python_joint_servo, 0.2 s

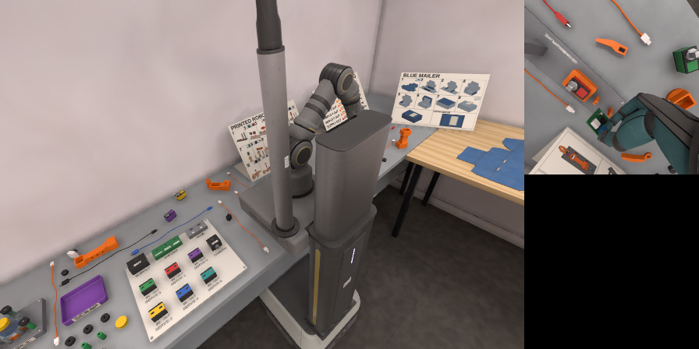R joints 93 40 5 109 46 45 59, 207 -390 106, 94 -2 -34, -34 11 -94, 0, tips 14 31 104, 13 49 105, 6 38 53. Torso joints 585. Base. Camera -443 466 785, 66 -43 -62, -62 -78 -11
arm.servo_j([1.627, 0.691, 0.086, 1.898, 0.794, 0.779, 1.029])
arm.gripper.move(0.000)
arm.move_thumb(0.014, 0.031, 0.104)
arm.move_index(0.013, 0.049, 0.105)
arm.move_middle(0.006, 0.038, 0.053)
torso.move(0.585)
base.move(0.000, 0.000, 0.000)

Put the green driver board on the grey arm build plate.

arm.servo_j([1.814, 0.850, 0.214, 1.872, 0.924, 0.772, 0.735])
arm.move_thumb(0.016, 0.042, 0.100)
arm.move_index(0.015, 0.039, 0.101)
